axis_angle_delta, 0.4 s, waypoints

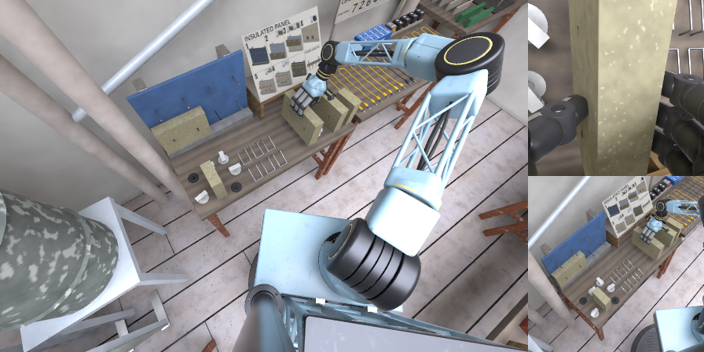R 762 125 176, -24 28 -93, -61 70 37, 48, tips 0 -37 176, 30 35 178, 0 35 178, -30 35 178. Base. Camera 0 212 1015, 41 6 -91, 14 -99 0

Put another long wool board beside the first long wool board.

position: -1.9 3.3 5.3; rotation: -0.21 -0.05 -0.98 10.6; gripper: 3.3; thumb: 0.0 1.9 -0.5; index: 0.0 -1.0 -0.2; middle: 0.0 -1.0 -0.2; ring: 0.0 -1.0 -0.2
base: 0.0 0.0 0.0
